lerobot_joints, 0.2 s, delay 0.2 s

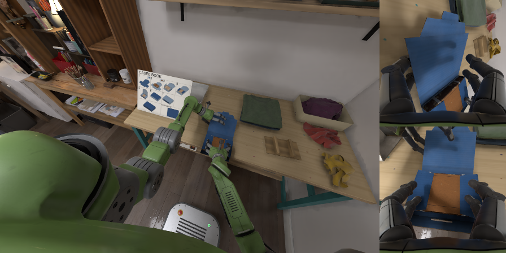R joints -36 -46 68 70 -19 -53 146, 515 -2 60, 82 11 -57, 14 -99 0, 101, tips 18 -58 147, 18 58 146, -18 56 148, -18 -57 147. L joints 2 28 35 22 74 -87 95, 692 36 65, 26 -71 -66, -25 -71 66, 90, tips 18 53 147, 18 -53 147, -18 -53 147, -18 53 147. Torso joints 720. Base. Camera 103 26 739, 57 21 -79, 34 -94 0
{"right_j1.pos": -36.3, "right_j2.pos": -45.6, "right_j3.pos": 67.9, "right_j4.pos": 70.1, "right_j5.pos": -19.4, "right_j6.pos": -53.1, "right_j7.pos": 145.7, "right_grip.pos": 80, "right_thumb_x.pos": 18.3, "right_thumb_y.pos": -58.2, "right_thumb_z.pos": 147.0, "right_index_x.pos": 18.4, "right_index_y.pos": 58.5, "right_index_z.pos": 146.5, "right_middle_x.pos": -18.4, "right_middle_y.pos": 56.4, "right_middle_z.pos": 147.6, "right_ring_x.pos": -18.4, "right_ring_y.pos": -56.7, "right_ring_z.pos": 146.7, "left_j1.pos": 1.7, "left_j2.pos": 28.0, "left_j3.pos": 34.9, "left_j4.pos": 22.3, "left_j5.pos": 73.7, "left_j6.pos": -86.8, "left_j7.pos": 95.2, "left_grip.pos": 72, "left_thumb_x.pos": 18.4, "left_thumb_y.pos": 53.0, "left_thumb_z.pos": 146.7, "left_index_x.pos": 18.4, "left_index_y.pos": -53.2, "left_index_z.pos": 146.5, "left_middle_x.pos": -18.4, "left_middle_y.pos": -52.7, "left_middle_z.pos": 146.6, "left_ring_x.pos": -18.4, "left_ring_y.pos": 52.7, "left_ring_z.pos": 146.7, "t1.pos": 720.1, "forward.pos": 0.0, "left.pos": 0.0, "turn_left.pos": 0.0}

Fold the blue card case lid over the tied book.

{"right_j1.pos": -36.2, "right_j2.pos": -45.6, "right_j3.pos": 67.3, "right_j4.pos": 70.1, "right_j5.pos": -20.2, "right_j6.pos": -51.9, "right_j7.pos": 145.6, "right_grip.pos": 80, "right_thumb_x.pos": 18.3, "right_thumb_y.pos": -58.3, "right_thumb_z.pos": 147.0, "right_index_x.pos": 18.4, "right_index_y.pos": 57.6, "right_index_z.pos": 146.4, "right_middle_x.pos": -18.4, "right_middle_y.pos": 54.7, "right_middle_z.pos": 148.0, "right_ring_x.pos": -18.4, "right_ring_y.pos": -57.7, "right_ring_z.pos": 146.7, "left_j1.pos": 1.4, "left_j2.pos": 28.2, "left_j3.pos": 46.5, "left_j4.pos": 19.2, "left_j5.pos": 76.2, "left_j6.pos": -98.9, "left_j7.pos": 110.9, "left_grip.pos": 71, "left_thumb_x.pos": 18.4, "left_thumb_y.pos": 53.2, "left_thumb_z.pos": 146.7, "left_index_x.pos": 18.4, "left_index_y.pos": -52.9, "left_index_z.pos": 146.6, "left_middle_x.pos": -18.4, "left_middle_y.pos": -52.9, "left_middle_z.pos": 146.6, "left_ring_x.pos": -18.4, "left_ring_y.pos": 52.6, "left_ring_z.pos": 146.7, "t1.pos": 720.0, "forward.pos": 0.0, "left.pos": 0.0, "turn_left.pos": 0.0}
